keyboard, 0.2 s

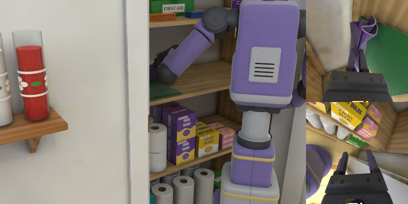R 409 628 1412, -28 74 61, 41 -48 77, 46. L 16 366 1484, -47 48 74, 26 88 -41, 9. Camera 1357, 0 34 94, 100 0 0

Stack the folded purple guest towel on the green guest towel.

L> d7 f16 s16 x3
